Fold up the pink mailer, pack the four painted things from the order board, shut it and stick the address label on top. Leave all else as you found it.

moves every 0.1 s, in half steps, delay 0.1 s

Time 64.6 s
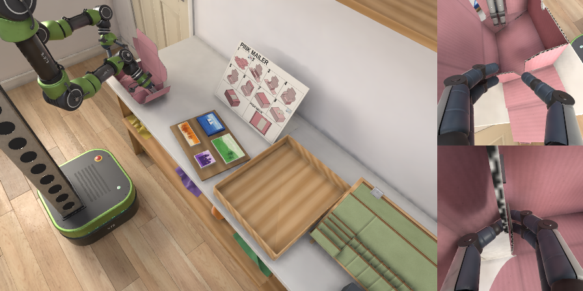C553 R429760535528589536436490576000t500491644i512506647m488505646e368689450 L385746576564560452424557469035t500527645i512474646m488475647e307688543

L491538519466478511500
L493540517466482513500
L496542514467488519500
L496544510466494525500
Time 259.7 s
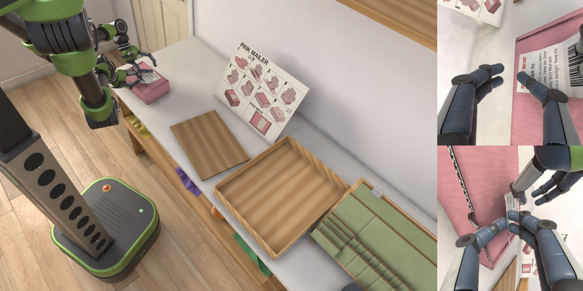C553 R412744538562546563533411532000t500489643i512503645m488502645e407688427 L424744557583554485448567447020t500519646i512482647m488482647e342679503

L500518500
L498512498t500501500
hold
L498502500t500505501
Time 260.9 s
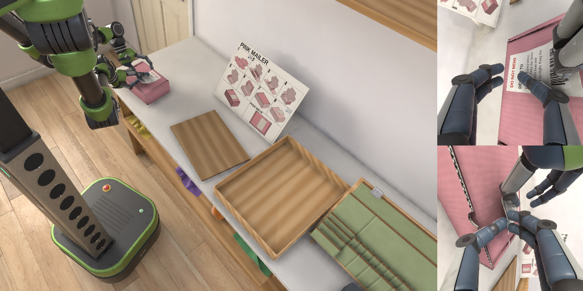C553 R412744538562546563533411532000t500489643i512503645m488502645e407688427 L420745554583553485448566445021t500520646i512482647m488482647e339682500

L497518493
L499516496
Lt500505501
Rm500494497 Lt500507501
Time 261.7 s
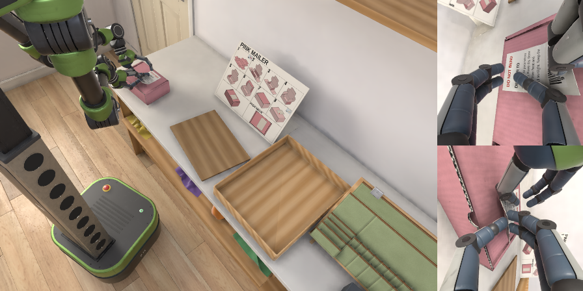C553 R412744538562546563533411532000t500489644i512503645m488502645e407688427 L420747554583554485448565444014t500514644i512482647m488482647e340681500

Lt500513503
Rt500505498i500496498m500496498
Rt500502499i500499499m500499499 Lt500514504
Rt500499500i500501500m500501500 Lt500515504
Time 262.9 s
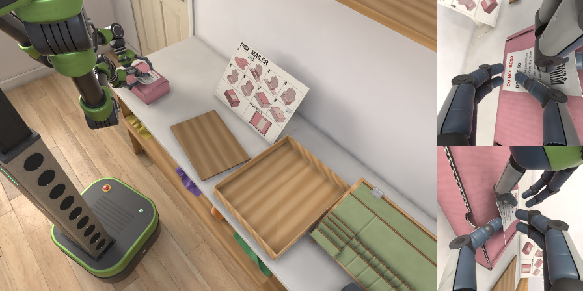C553 R412743538562546564533411532020t500480644i512517646m488517646e407688427 L420746554584553486449566444016t500516644i512482647m488482647e339681500

Lt500521504
Rt500489501i500501500m500501500 Lt500522504
Rt500489502
Rt500489502 Lt500522504
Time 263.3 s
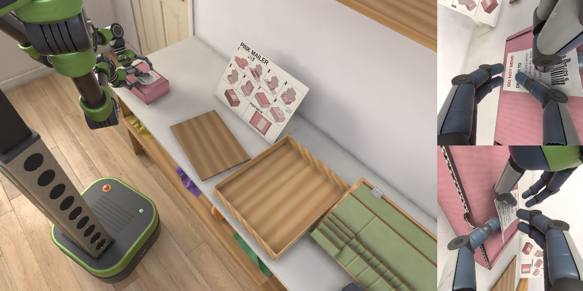C553 R412743538561547564534412532024t500477645i512518646m488518647e407688428 L420746554584553486449566445017t500517644i512482647m488482647e339681500

Rt500489502 Lt500523504
hold
R501506496 Lt500524505
R499504496
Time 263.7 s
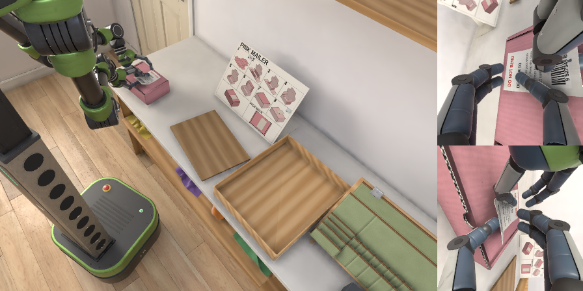C553 R412743538561547563534412533026t500476645i512519646m488519646e407688428 L420746554584553486449566445018t500517644i512482647m488482647e339681500

R495500491
R492500489 Lt500524504
R486500484
R481500481t500494500 Lt500524504
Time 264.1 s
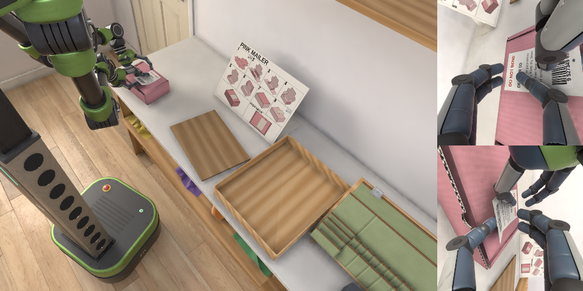C553 R411742538562547564534412532030t500472646i512519646m488519646e407688427 L420746554584553486449566444019t500518645i512482647m488482647e339681500

R480500475t500496500
R478500470498500500500t500497500 Lt500524504
R480500473t500499499
R486502475496500501500t500500499 Lt500523503
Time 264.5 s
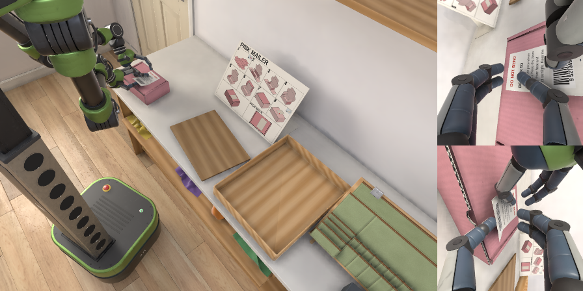C553 R409742536562545564533411531032t500470647i512519646m488519646e407688426 L420746553583553485448565444020t500520646i512482647m488482647e339682500

Rt500501498
Rt500502498
R490500484t500503497
Rt500504499
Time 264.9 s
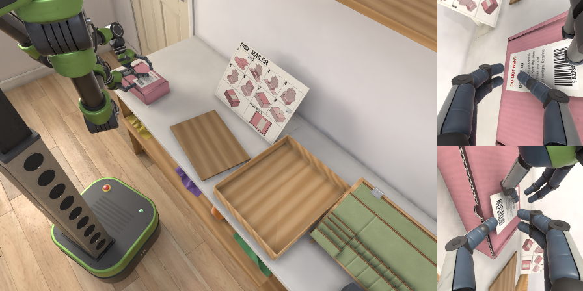C553 R408742533562547563533411533030t500472646i512519646m488519646e407688424 L420746554583553485449565444021t500520646i512482647m488482647e339681500

Rt500506500 Lt500522503
Rt500507500 Lt500521503
R504502503
R503502505t500503500
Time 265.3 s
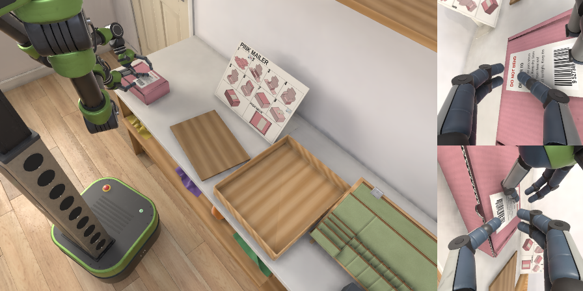C553 R407742533562547563533412533023t500478645i512519646m488519646e407688424 L420746554584553485449565444021t500520645i512482647m488482647e339681500

Lt500521504
hold
hold
hold
R512498490500492514500 L499516494500500502500
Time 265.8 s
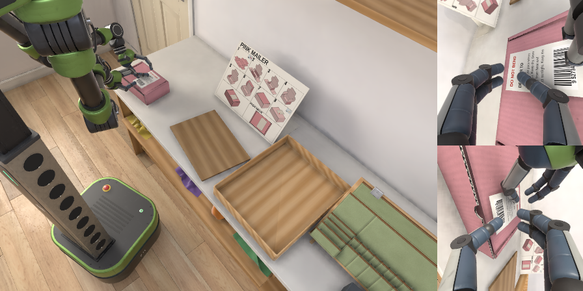C553 R408742533562547563533412533021t500480645i512519646m488519646e407688424 L420746554584553485449565444020t500520646i512482647m488482647e339681500

R521494479502484527500 L497514493
R529492470503478535500 L497510491499500504500t500521503
R531490468504474539500 L495510491t500520503
R532488466504474539500
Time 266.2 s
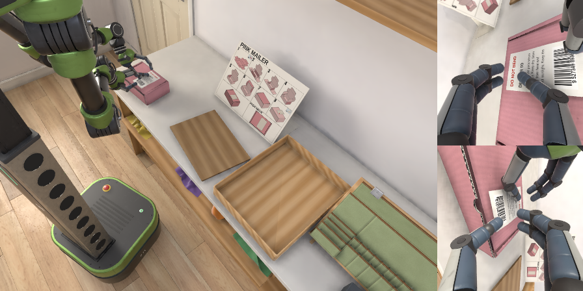C553 R410742531552553567541416535021t500480645i512519646m488519646e410689418 L420745554583553485448565444021t500520646i512482647m488482647e339681500

R532486466504474539500 L493510491500500502500t500519503
R530486466504474539500
R531488468504474539500
R533488471504474539500 Lt500517502
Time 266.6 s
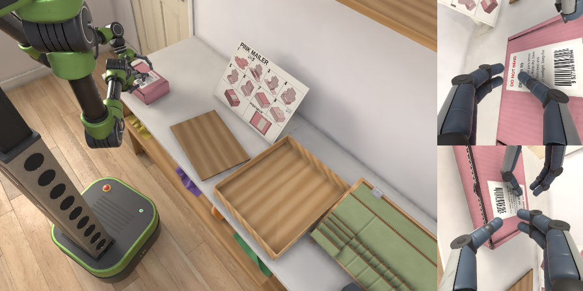C553 R415740526527562574553426541021t500480645i512519646m488519646e413690406 L420745554583554485448564444022t500521646i512482647m488482647e339682500

R538488478504474537500
R557494497503478531500
R574500518505484523500 Lt500516502
R578512532 Lt500515502
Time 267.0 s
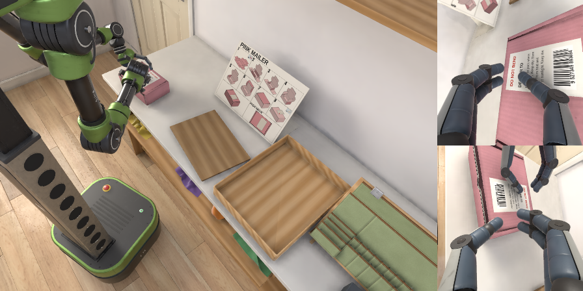C553 R421739522503563577562438549021t500480645i512519646m488519646e412690404 L420745554583554485448564444022t500521646i512482647m488482647e339682500

R569522535501496506500
R545530523
R524532512 Lt500514502
R508528501
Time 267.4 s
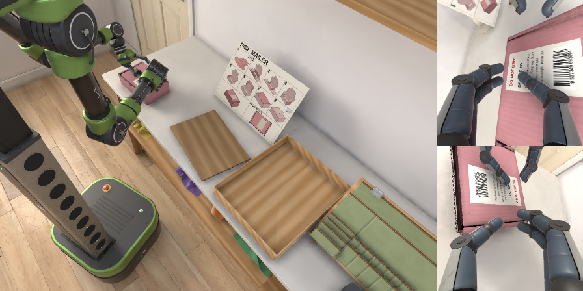C553 R432742528495562578563441551021t500480645i512519646m488519646e414690413 L420745553583554485448564443022t500521646i512482647m488482647e339682500

R502520500
R498516498 Lt500513502
R500512500t500499501
Rt500497501
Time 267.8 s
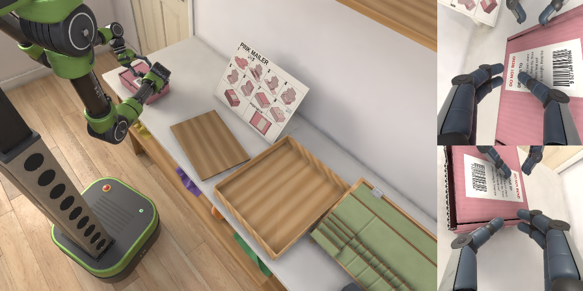C553 R433745528495562578563441551019t500482644i512519646m488519646e415689414 L420745553583554485448564444021t500521646i512482647m488482647e339682500

Rt500496502
Rt500494502 Lt500512502
R500508500
Rt500493502
Rt500492503
L495508491498500502500t500512503
Rt500491503 L488510486495498503500t500511503
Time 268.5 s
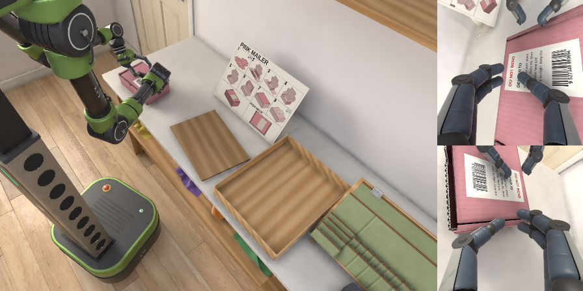C553 R433746528495562578563441551018t500484644i512519646m488519646e415689414 L419746553583554485448564443021t500520645i512482647m488482647e339682500

Rt500490503 L477510478489496506500
L468512469484494510500
Rt500489503 L463512464480492511500
R500510498 L460512461480490511500
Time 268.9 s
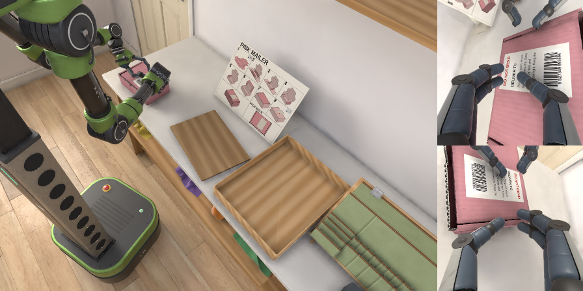C553 R433746528495562578563441551019t500483644i512519646m488519646e415689414 L417746551582555484448560439020t500519646i512482647m488482647e338682498

Rt500488503 L460512461480490511500
L463512462482492511500t500512502
Rt500487504 L469512467484494510500
L478512474489496508500
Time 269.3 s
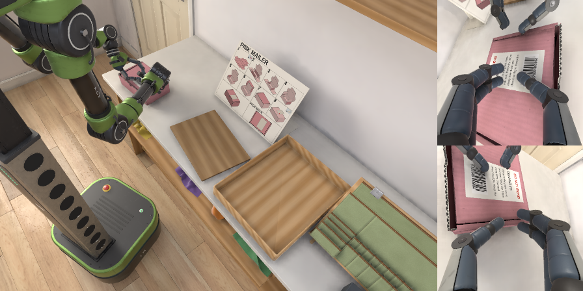C553 R433746528495562578563441550019t500482645i512519646m488519646e415689414 L411747545580558483448550431020t500519646i512482647m488482647e334684494

Rt500487504 L486502484
Rt500487503 L497488491
Rt500486503 L516476500504502499500
L541470510513506492500
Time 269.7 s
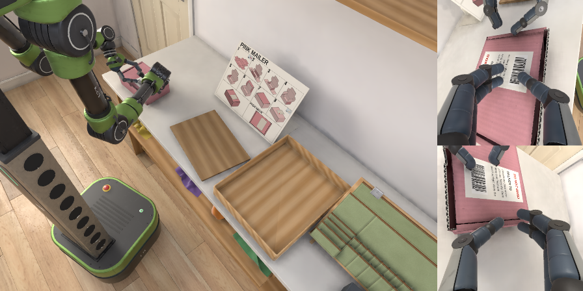C553 R433745528495562578563441550020t500482645i512519646m488519646e415689414 L408746542578560481448545427023t500522646i512482647m488482647e333685492

L562470520522512487500t500500501
Rt500485503 L575478528529514484500t500492499
L580488533529514484500t500490498
L580496535526512486500t500492498
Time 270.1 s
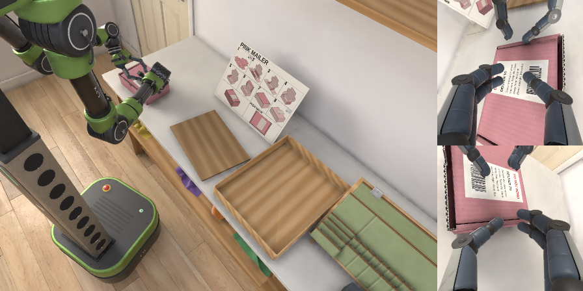C553 R434745528495562578563441550020t500481645i512519646m488519646e415689414 L416742545580557483447555435028t500528648i512482647m488482647e336684494

Rt500485503 L570504533522510489500
L555512527t500498499
Rt500484503 L538518518
L520522511
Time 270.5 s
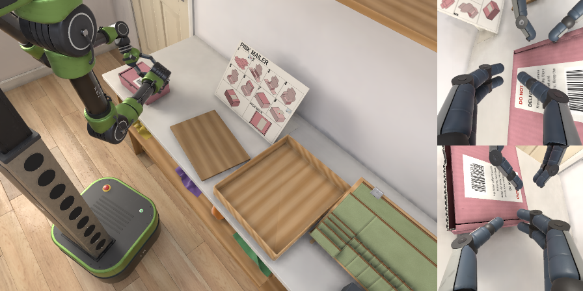C553 R434745528495562578563441550021t500481645i512519646m488519646e415689414 L428742551583554485448566446021t500520646i512482647m488482647e343681500

L508520503
L498514500
L489508490
Rt500484503 L480506483
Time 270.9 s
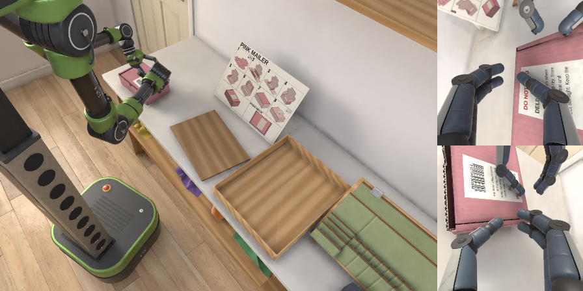C553 R434745529495562578563441550021t500481645i512519646m488519646e415689414 L431745552583553485448567447019t500519645i512482647m488482647e345679502

L472504473498498502500
L465504466491496505500t500503501
Rt500483503 L458504459485492508500
L456506459480490509500t500504502
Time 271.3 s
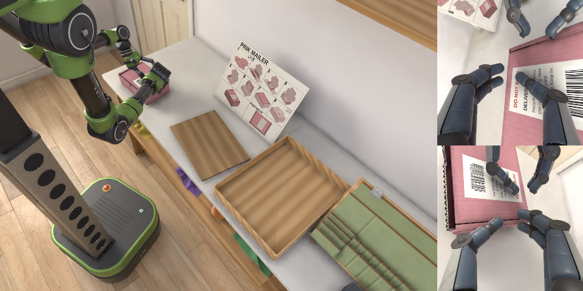C553 R434745529496562578563441550021t500481645i512519646m488519646e415689414 L427746549583554485448566446018t500517644i512482647m488482647e342682498

L456506457478490511500
L456508457476490512500t500504502
L458508459478490513500
L463508464480492511500t500506502
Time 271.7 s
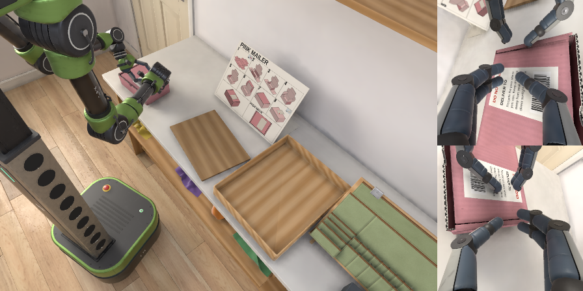C553 R434745529496562578563441550021t500480645i512519646m488519646e415689414 L420747542581557484448556436017t500517645i512482647m488482647e337684493

L468506469484494510500
L475506476489496506500t500507502
L482506483t500508502
L492506489496498501500t500509502
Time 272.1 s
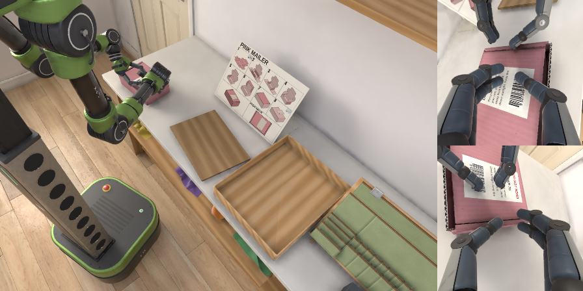C553 R434745529496562578563441550021t500480645i512519646m488519646e415689414 L415747537578559482448547429017t500516645i512482647m488482647e334686490

L495506493
L497506495498500502500t500510502
hold
Rt500483503 Lt500511502
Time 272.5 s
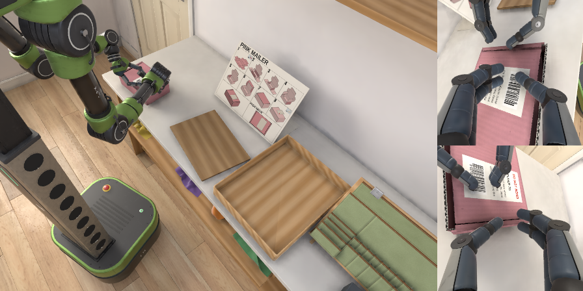C553 R434745529496562578563441550021t500480645i512519646m488519646e415689414 L414747536578559481449545427017t500516645i512482647m488482647e333686489

R497512495 Lt500511502
R495504495498502500500t500482504 Lt500512502
R491494493498504498500 Lt500512503
R480486487499506492500
R465480480502508484500t500485502 Lt500512503
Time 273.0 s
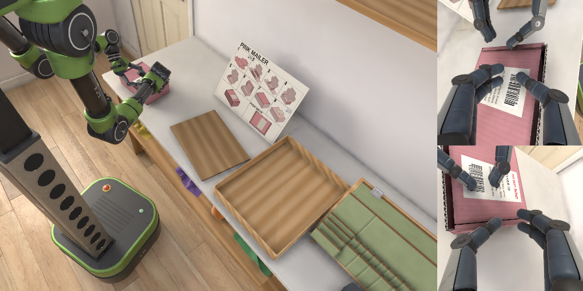C553 R434744529497562578564441549024t500478647i512519646m488519646e415689414 L414747536578559481448545427018t500518644i512482647m488482647e333686489

R454482473506512475500t500494500 Lt500512503
R442486467509514467500t500500499
R437490464510514463500t500510498
R435494463512514461500t500513497 Lt500513503
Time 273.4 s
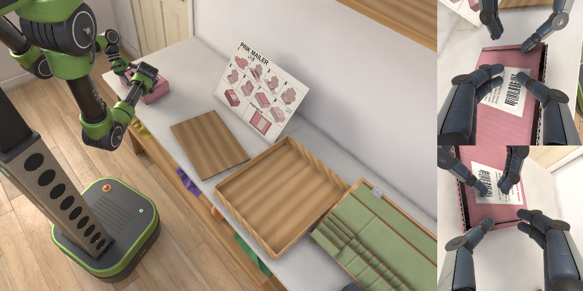C553 R427742525509560579559433545036t500466648i512519646m488519646e412690405 L414747536578559481448545427019t500518645i512482647m488482647e333686489

R436504468511512465500t500511498
R438514472511510471500 Lt500513504
R446530481507506481500
R455540489
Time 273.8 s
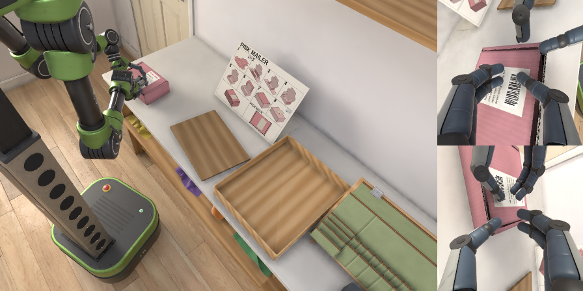C553 R417742520526552581547419536023t500478646i512519646m488519646e413689395 L414747536578559481448545427019t500518645i512482647m488482647e333686489

R474542498t500501500 Lt500513503
R489536504
R504524511
R512510516 L499508494
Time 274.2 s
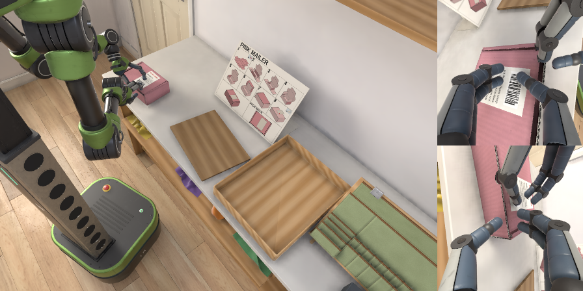C553 R412748519530549582543417534022t500480646i512519646m488519646e415689396 L414747536578559481448545427019t500519646i512482647m488482647e333686489

R514502516
R512500514 Lt500514503
R511500510
R509500509
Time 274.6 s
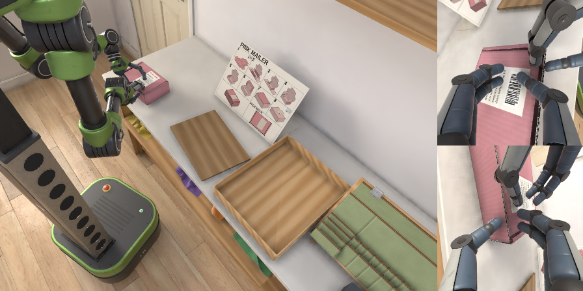C553 R414750521529549582544417535022t500480646i512519646m488519646e414689398 L414747536578559481448545427019t500519646i512482647m488482647e333686489

R507500507
hold
R500500500 L499498496
R495500493 L499488496
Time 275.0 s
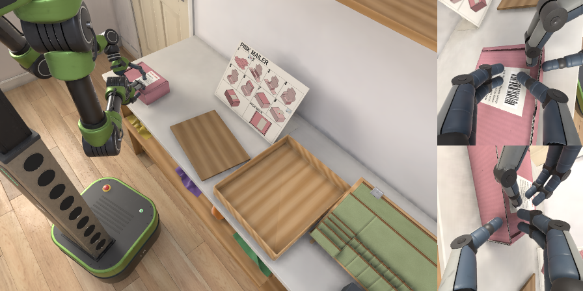C553 R414750522529550582544417535022t500480646i512519646m488519646e414689399 L414747536578559481448545427019t500519646i512482647m488482647e333686489

R490488476t500501500 L496470499t500513502
R488478462 L496458501t500509501
R490478462 L496462501t500499499
R494486477 Lt500490498
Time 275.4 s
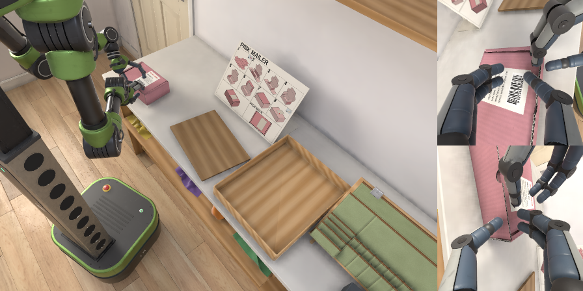C553 R414748519529550582544417535021t500480646i512519646m488519646e414689396 L413743537578560481448544427032t500531648i512482647m488482647e333686488

Lt500489498
L498498500t500491498
hold
hold
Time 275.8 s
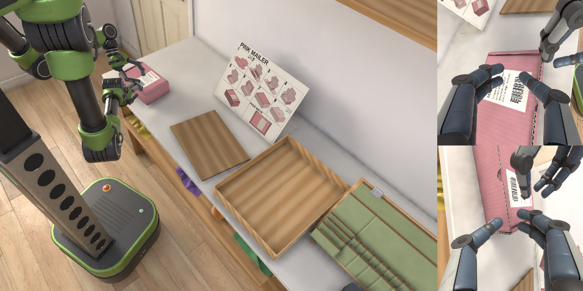C553 R413747516529549582544417535021t500480646i512519646m488519646e415688393 L413741537578560481448545427022t500521646i512482647m488482647e333686488

hold
hold
R497496495
R495496493
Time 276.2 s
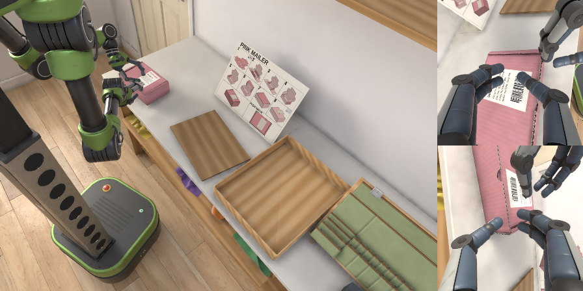C553 R413747517529549582544417534021t500480646i512519646m488519646e415688393 L413741537578560481448545427020t500519645i512482647m488482647e333686488

hold
hold
hold
R505494495498500498500t500496500i500503500m500503500 L485494508508500503500t500503500i500496500m500496500
R512488490496500497500t500488500i500512500m500512500 L471490520515498506500t500512500i500488500m500488500
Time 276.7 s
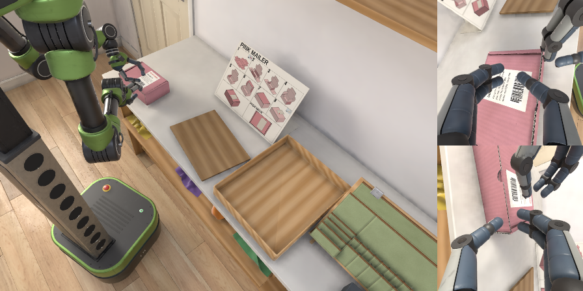C553 R412746516529549582544417534021t500480646i512519646m488519646e415688393 L413741537578560481448545427020t500519645i512482647m488482647e333686488

R516484486495502495500t500481500i500519500m500519500 L450486535525498510500t500519500i500480500m500480500
R517482484495502493500 L434482544530498513500
R521478483493502491500i500510500 L423478553536498516500t500510500
R525474480491502491500 L416478556540498518500
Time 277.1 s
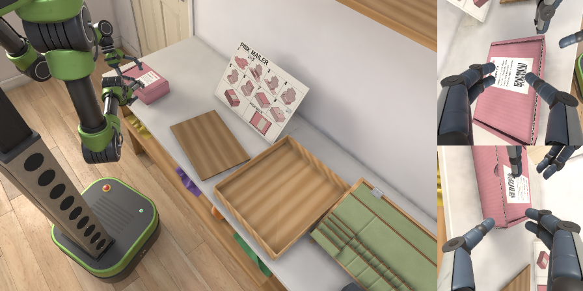C553 R415744514531551580542417536052t500464646i512534646m488534647e415688391 L406739542575565489446550432051t500535645i512466647m488466647e330687485

R530470478489502490500 L416478558542498519500
R532468479490502488500 L416480560542496519500
R534464477488502488500 L417480562544496519500
R537460473486502486500 L417480564543496521500
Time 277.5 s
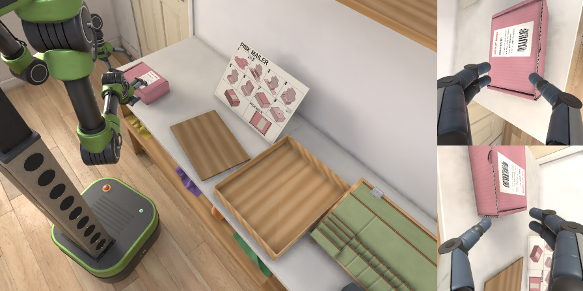C553 R419740511534553577537417541059t500461646i512538646m488538646e415688390 L392736552568573505441559444059t500539646i512462647m488462647e326688481

R539456472486502486500 L415480564543498521500
R539458474486502486500 L420480560540498518500
R529470480 L441484541528498513500
R514484488495502493500
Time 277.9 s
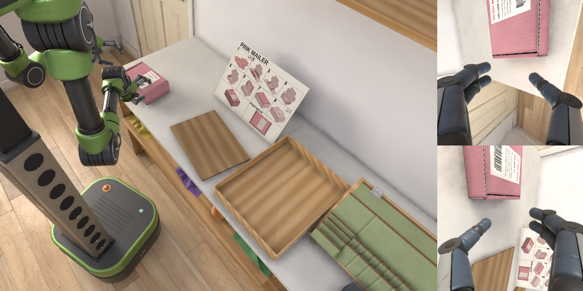C553 R426733507539556573531417547059t500461646i512538646m488538646e414687389 L378733564560576524435564458060t500539646i512462647m488462647e323689477

R505494495 L489496506
hold
hold
hold
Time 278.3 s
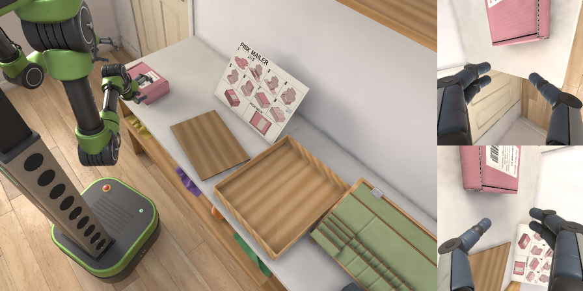C553 R428731506541557571529418549059t500461646i512538646m488538646e414687388 L374731567557576530434564462060t500539646i512462647m488462647e323689476

hold
hold
hold
hold
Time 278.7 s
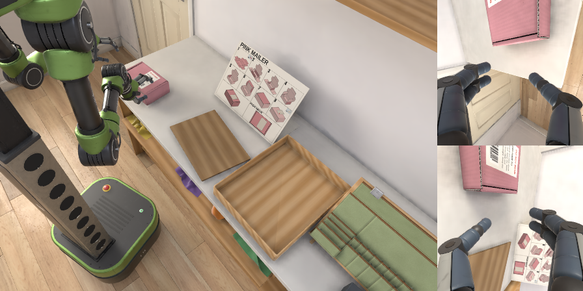C553 R428731506541557571529418548059t500461646i512538646m488538646e414687389 L374731567557576530434564462060t500539646i512462647m488462647e323689476

hold
hold
hold
hold
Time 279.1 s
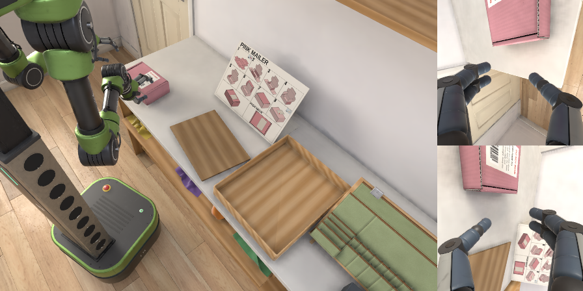C553 R428731506541557571529418548059t500461646i512538646m488538646e414687389 L374731567557576530434564462060t500539646i512462647m488462647e323689476

done
